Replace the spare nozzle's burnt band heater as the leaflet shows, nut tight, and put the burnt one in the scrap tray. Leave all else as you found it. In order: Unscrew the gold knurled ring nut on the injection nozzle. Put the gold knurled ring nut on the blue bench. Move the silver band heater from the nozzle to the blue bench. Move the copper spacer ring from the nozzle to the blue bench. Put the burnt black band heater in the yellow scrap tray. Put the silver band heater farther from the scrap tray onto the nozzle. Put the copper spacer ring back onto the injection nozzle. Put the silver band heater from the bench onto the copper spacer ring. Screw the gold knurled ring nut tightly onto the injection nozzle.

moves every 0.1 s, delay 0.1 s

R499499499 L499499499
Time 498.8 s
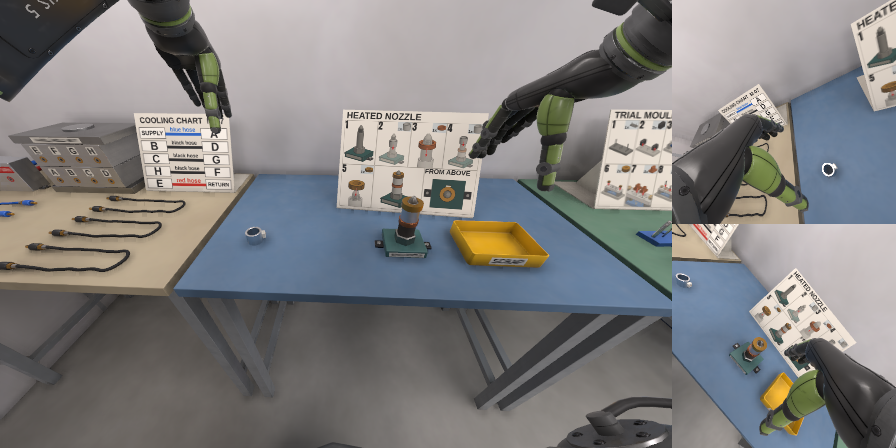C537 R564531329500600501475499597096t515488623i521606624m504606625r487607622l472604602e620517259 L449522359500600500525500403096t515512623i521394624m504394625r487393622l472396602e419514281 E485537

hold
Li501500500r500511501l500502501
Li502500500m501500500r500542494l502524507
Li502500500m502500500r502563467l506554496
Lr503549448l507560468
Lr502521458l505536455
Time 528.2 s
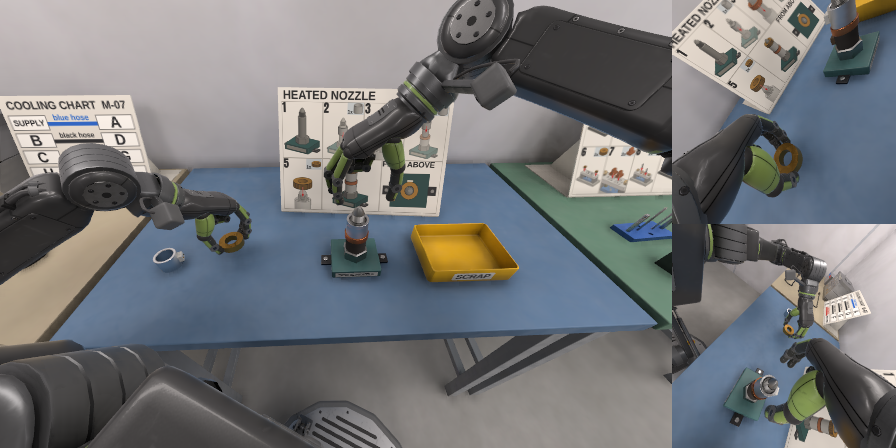C543 R512553326501600500400501500069t515505624i523588626m506589625r490540566l479539560e588520277 L446587330501600500442500419040t515481624i524426625m506427625r489457556l478459551e375562268 E522543

R499533499 L501518499
R502530499e505512503 L501508499500500500500
R501521499e503508502 L501502499
R500511500e501504501
hold
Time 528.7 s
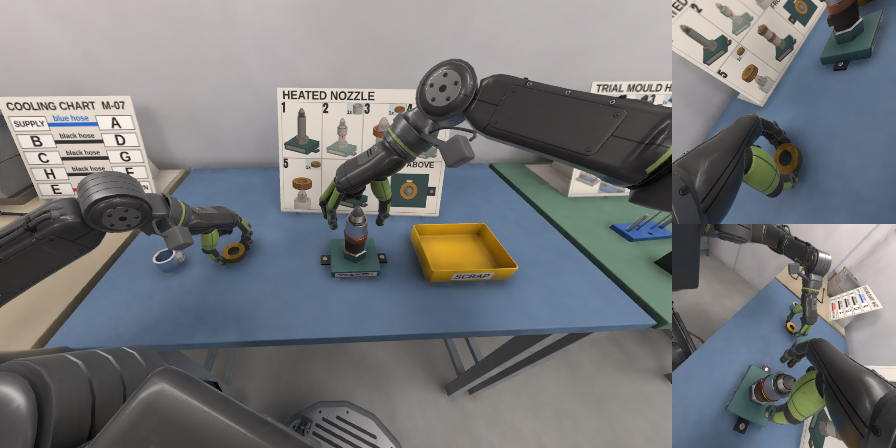C543 R510567326500600500400500500069t515505624i523588626m506589625r490540566l479539560e589526279 L445594330500600500442500418040t515481624i524426625m506427625r489457556l478459551e374565263 E522543

hold
hold
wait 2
R503499500
hold
hold
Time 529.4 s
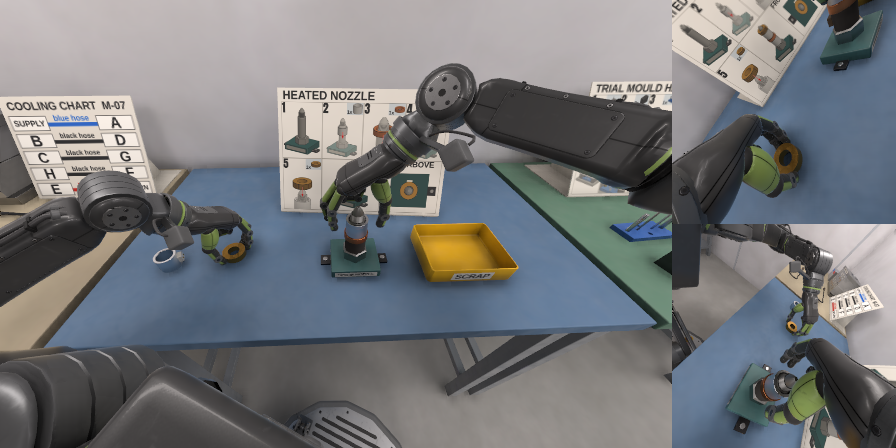C543 R511568326500600501400500500069t515505624i523588626m506589625r490540566l479539560e590526279 L445594330500600500442500418040t515481624i524426625m506427625r489457556l478459551e374565264 E522543

Lt503477495m500511497
hold
Rt500502500i500499500m500498500 Lt502479495i499511498m500510497
R499500501t500512500i500489500m500488500 L500501499t501490498i499505499m500505499
R497501503 L500499500t500501500i500499500m500499500
R498501503t500511500i500489500m500488500 Lt500502500i500497500m500497500
Rt500510500i500488500m500488500 L501499500t500504500i500495500m500495500
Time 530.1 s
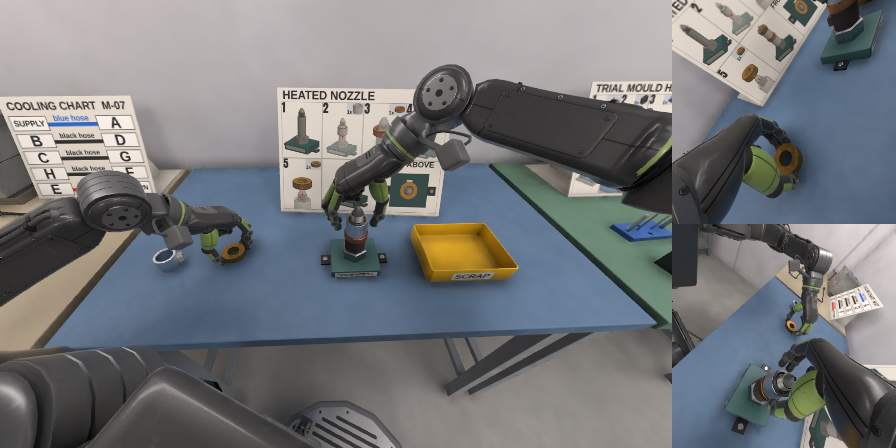C543 R510568327500600500400500500048t515515625i523578626m506578625r490540566l479539560e589527279 L445594330500600500442500418043t515484624i524425625m506426625r489457556l478459551e374565263 E522543

Rt500510500i500487500m501488500 L502489499t500511500i500488500m500488500r500501502l500501501
Rt500499500i500493500m501494500 L502476499t500511500i500489500m500488500r500502506l501502505
R500489499t500506498i500499498m500500498r500500499l500500499 L508468499500503500500t500506500i500495500m501493500r500501504l500501504
R500476499t501516496i499496498m499496497r500500497l500500497 L517466498500507500500t500501500m501499500r501503504l501501503
R501465499t502524494i499493497m499494496l501500497e492483497 L528467498500512500500t500498500r501502504l500500502
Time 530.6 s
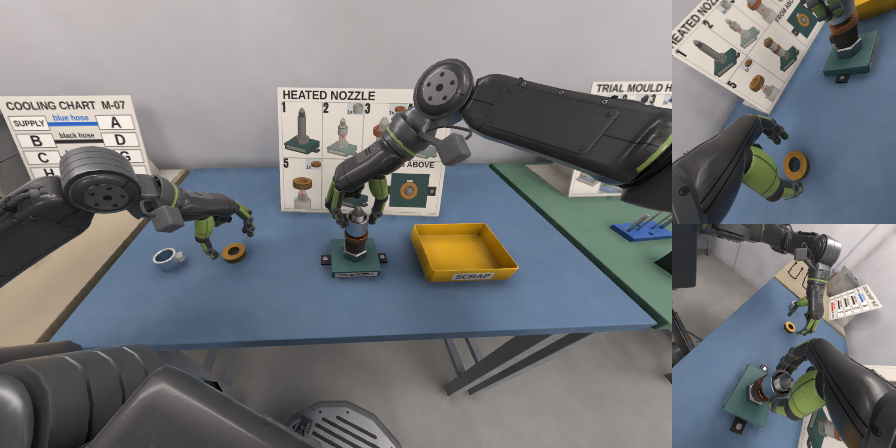C543 R510565327500600500400500500036t515518624i524569625m506569625r490540566l479539559e588526279 L448584330500600500440500420065t515494624i524414625m506413625r490458560l478460555e375563267 E522543

R501460499t502520496r500500497e490481496 L536470498500515500500
R505467495i499491498m500492497r500500497l501501498e496485494 L540473497500517500500r500500502l500500502
R512479488t501512498i499493499m500494499l501500498 L541474497500518500500r499499502l501501503
R523493479t501515497i499492498m500493498r500500497l500500498 L542473497500518500500
R533503471t502517496i499491498m500492498l500500498 L543473496500518500500
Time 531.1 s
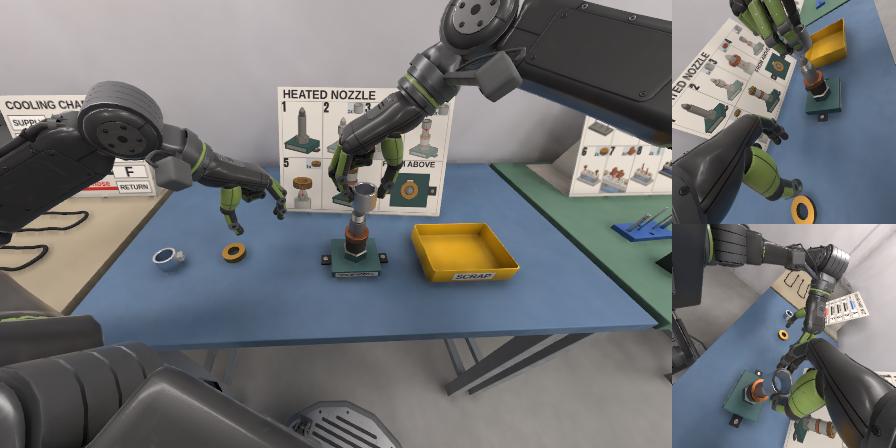C543 R514550324500600501400500500034t515521624i524570625m506570625r490540561l479540555e588519276 L467568328500600500419500442063t515492624i524414625m507414625r490460565l479461559e381550288 E522543

R536514468t502519496i498490498m500491497r500501497l500500498e540507475 L542474496500518500500e524471531
R533525469l500501498e538511475 L541474497500518499500
R529534472499500500500t502522495i498487497m500488497r500501498l500501498e534516477 L541476497500518499500
R527539475e530520479 L542480497500518499500
R525541477r499501499l500501499e527521479 L544485496500518500500
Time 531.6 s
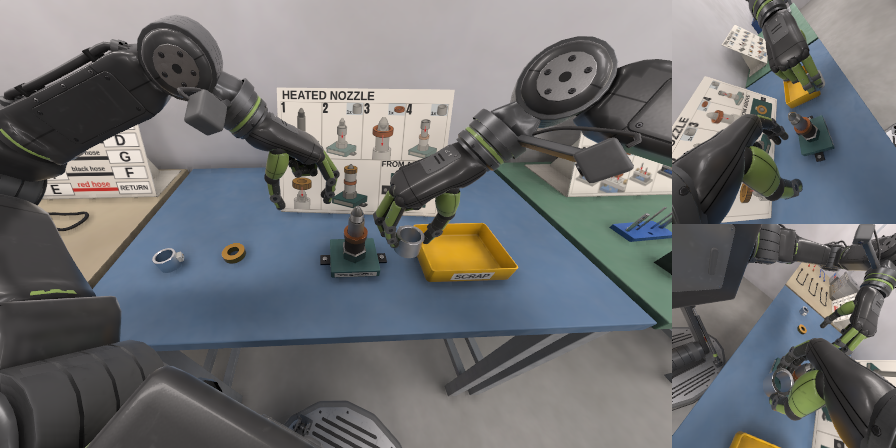C543 R530563308500600500400500500033t515521624i523569625m506569625r490541557l479541552e608524263 L490555327500600500404500473063t515492624i524414625m507414625r490460566l479461559e395534306 E522543

R524541478 L545490496500517500500
R518542482 L539497496500514500500
R510542489t502523494r500501499 L529504497500511499500
R504534495e505515498 L517515498500507499500
R500521498 L506528499
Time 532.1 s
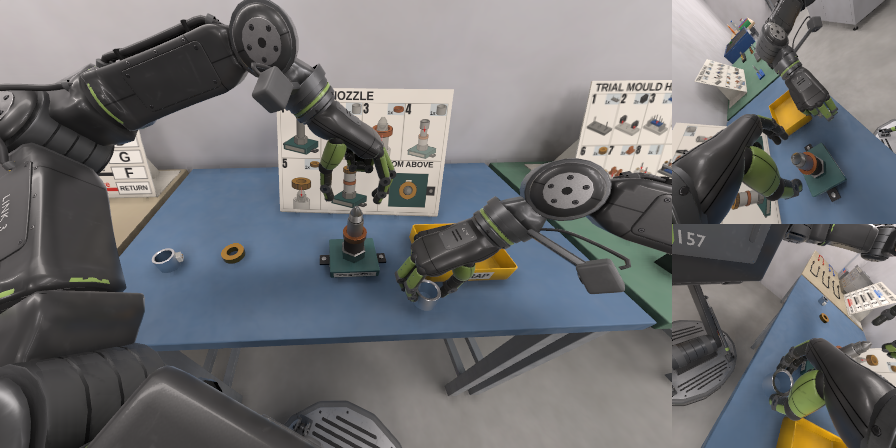C543 R539587300500600500400500500033t515520624i523569625m506569625r490542556l478542551e619536254 L509554326500600499400500499063t515492624i524414625m507414625r490460566l479461559e412527318 E522543

R499510499 L500536499
R499503499 L499539499
L500533499e495512501
L500523499e496507500
L500512498e498504500
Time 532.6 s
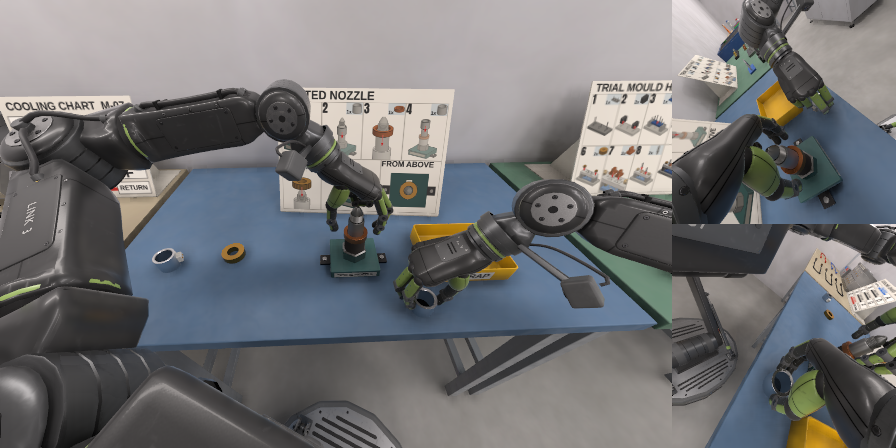C543 R539591300500600500400500500033t516520624i523569625m506569625r490542556l478542551e620539254 L510572326500600499400500500063t515492624i524414625m507414625r490460566l479461559e412534320 E522543

Le499502500
L500500499
hold
Rt501521495i499490497m500490496r500501500 Lt500497500i500502500m500502500
Rt500510498i500495499m500495498 Lt500487500i500512500m500512500
Rt500499500i500501500m500501500r500499500 L500500499i500512500m500512500
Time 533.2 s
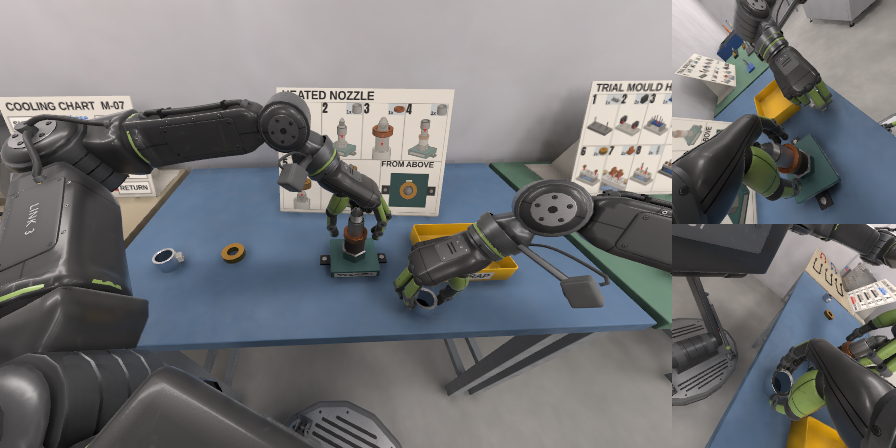C543 R539591300500600500400500500033t516520624i524569625m506568625r490543556l478542551e620539254 L510575326500600499400500500060t515491624i524416625m507415625r490460566l479461559e412535320 E522543

R500499499t500498500i500503500m500503500r500499500 Lt500489500i500512500m500512500
Rt500496500i499505500m500505500 L500500499t500491500i500512500m500512500
Rt500489500i500514500m500515500r500499502l500499502 Lt500497499i500502499m500502499
R500498499m500513500r500499506l500499503 Lt501487497i499504498m499504497r500500498l500499498
R500495499t500495500m500508500l501497504 L499491499t502477494i498508497m499508496r500500497l501500497
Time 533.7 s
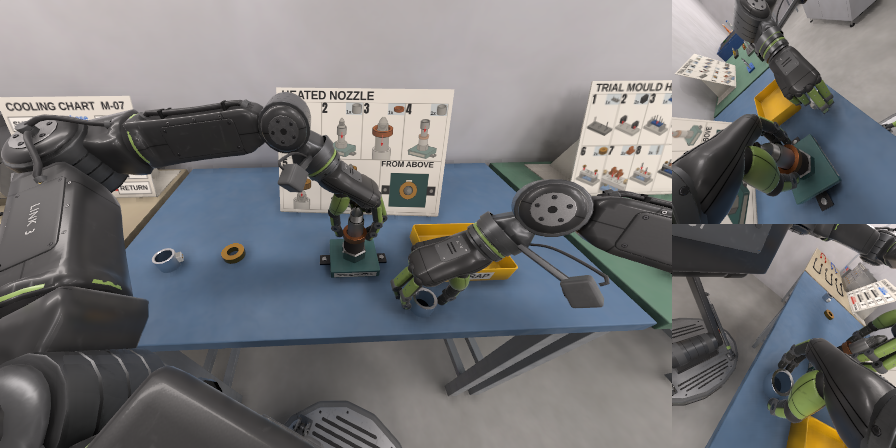C543 R539591300500600500400500500053t515511624i524579626m506580625r490541558l478541552e620539254 L510575326500600499400500500040t515483625i524427626m507427626r490460566l479461559e411535320 E522543

R500490499l501499505 L499477499l501500497
R499482500r500500502 L500465499t502478495i499513498m500512497r500500497l501499497
R498475502r500500502l500500503 L501459499r500500497l501499498e505483498
R494469505r500500502 L499461500l500500498e505483497
R489463509r500500502 L496467501r500499497l500500498
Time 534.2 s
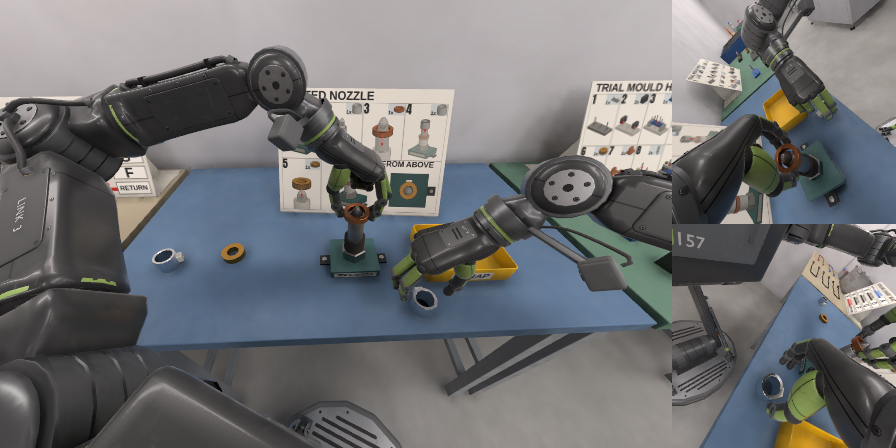C543 R539582301500600500400500500060t515509624i524584625m506584625r490541564l479539558e619536254 L510560326500600499400500500038t515480624i524427625m506427625r490460561l479460555e413531320 E522543

R483461513r500500502l500500501e482479515 L486479506
R479462518e477478519 L474491512t502477495r500499497l500499498
R476464520e474480521 L464504518
R475464521e472482521 L460512520
R473468524e467483523 L461521520r500499499l500499499
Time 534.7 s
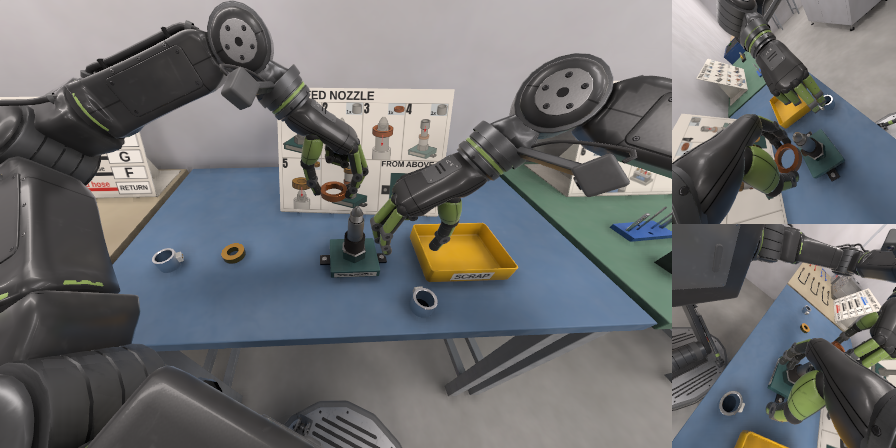C543 R529562310500600500400500500060t515509624i524584625m506584625r490541566l478539560e609525263 L498555332500600499400500500038t515480624i524427625m506427625r490459557l478459552e407531316 E522543

R469474527e462487525 L464530518
R468483528e461492525 L468535516
R469492527e462496523 L470536515r500499499
R478503520 L471537514
R488514510 L473539513
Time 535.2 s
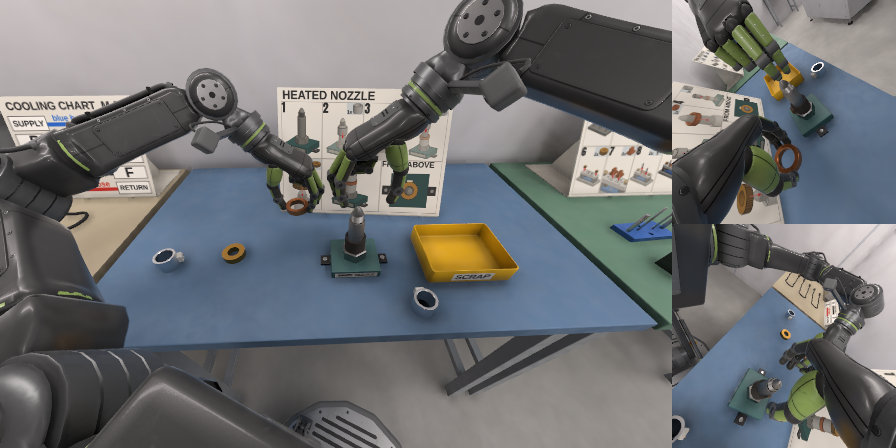C543 R512553325500600499400500500060t515509624i524584625m506584625r490541566l478539560e589519275 L479573342500600499400500500038t515480624i524427625m506427625r490458556l478458551e395542308 E522543

R496525503 L481540509
R500535500 L490539504
R501540499e507518504 L496531500
R501540499e506516503 L499520499
R500532498e504512502 L500509499
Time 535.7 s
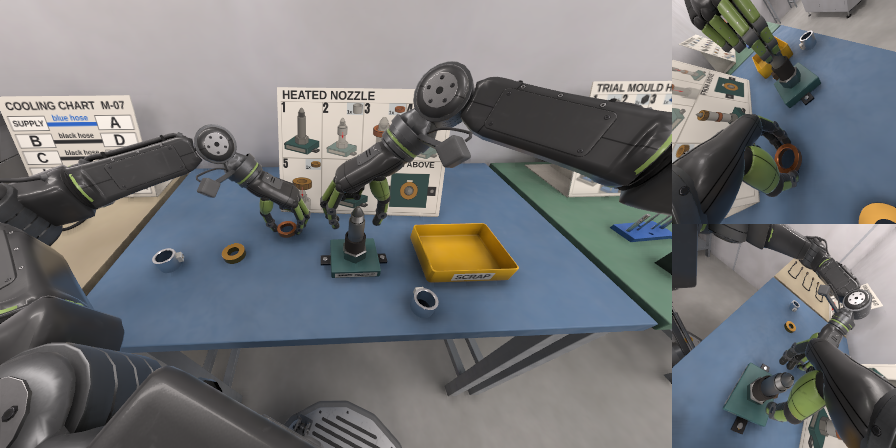C543 R510570327500600500400500500060t515509624i524584625m506584625r490541566l478539560e589527279 L472593346500600499400500500038t515480624i524427625m506427625r490457556l478458551e389549303 E522543

R500523498e502512503
R501513499e501507502
Re500502501
hold
hold
hold
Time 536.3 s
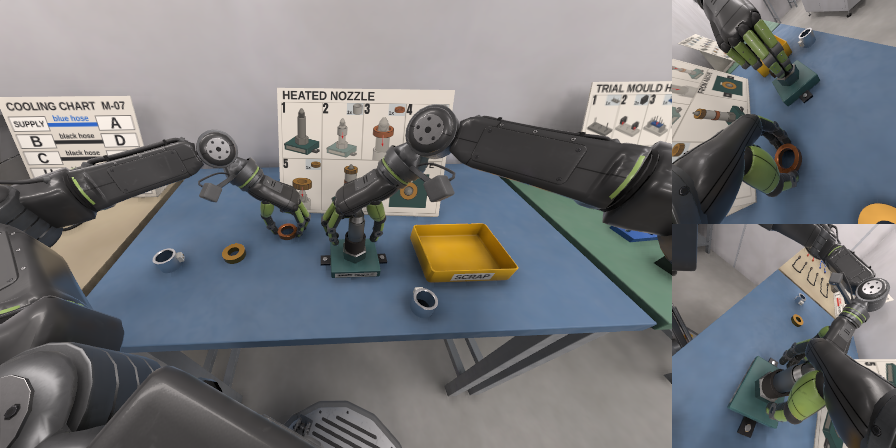C543 R510579327500600500400500500060t515509624i524584625m506584625r490541566l478539560e590532280 L472594346501600499400501500038t515480624i524427625m506427625r490457556l478458551e389550303 E522543

Rt500503500i500498500m500498500
Rt500512500i500488500m500488500
R500499498t500512500i500488500m500488500
Rt500511500i500488500m500488500
Rt500498500i500488500m500488500
Rt500501500i499500500m500500499
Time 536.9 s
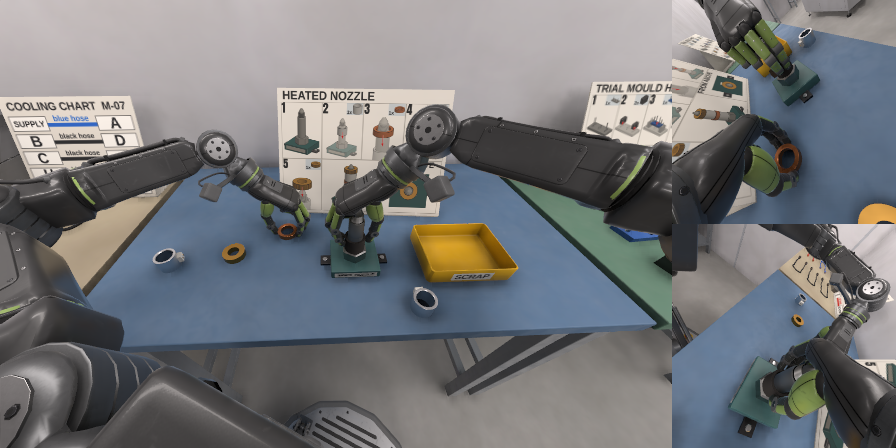C543 R510579327500600500400500500036t515519625i524570626m506570626r490541566l478539560e590531280 L472594346500600499400500500038t515480624i524427625m506427625r490457556l478458551e389550303 E522543

R500500499t501511498i499499499m500499498r500500498l501500498
Rt502522495i499497498m500497497r500500497
Rt502523494i499492497m499492497r500500497l501500497
Rt501521495i499491498r500500497
Rt501522494i499488497m500489497r500500497l501500497
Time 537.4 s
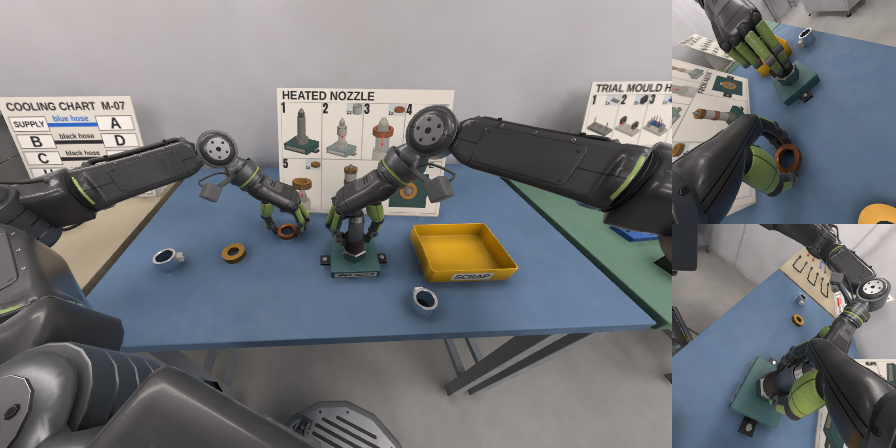C543 R510579327500600500400500500034t516521624i523570625m506570624r490541563l479539557e590532280 L472594346500600499400500500038t515480624i524428625m506427625r490457556l478458551e389550303 E522543

Rr500500497
R499498499r500500497l500500498
R500489499t501523494r500501497l500500498
R500476499
R500465499i499490498r500501498l500501498
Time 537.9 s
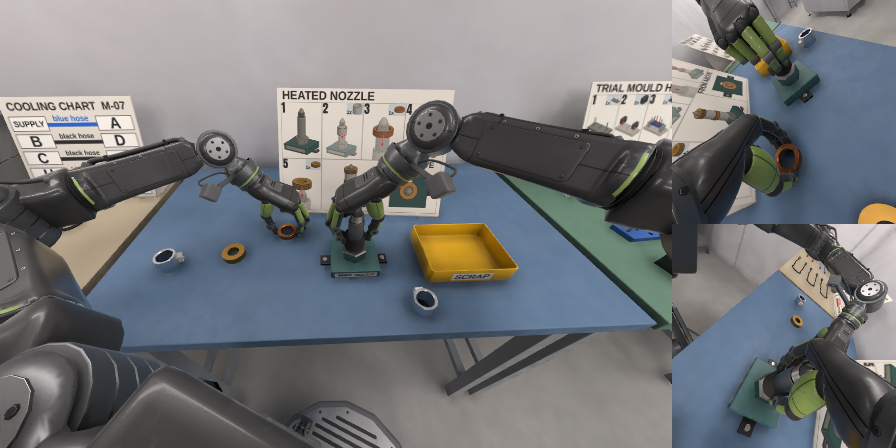C543 R510576327500600500400500500033t515521624i524569625m507569625r490541558l479539553e590531280 L472594346500600499400500500038t515480624i524427625m506427625r490457556l478458551e389550303 E522543

R500458499e492480496
R500456499e490478496
R500457499m499490497r499501499l500501499e489479496
R504465499t502521495i498491498m499491497e494486496
R512475499t502516497i498493498m499493498r499501499l500501499
